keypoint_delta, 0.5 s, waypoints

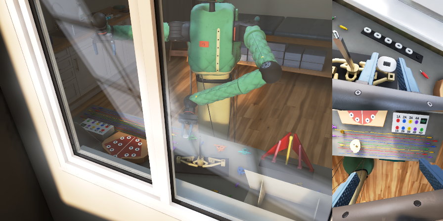R -435 707 1863, 0 100 0, -98 0 22, 110. L 38 1100 1479, -21 61 -77, -97 -3 24, 34. Base. Camera 2097, -4 53 85, 100 7 0

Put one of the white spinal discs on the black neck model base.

R502499500499501500499500500 L580454513519497491500496500 B500500500
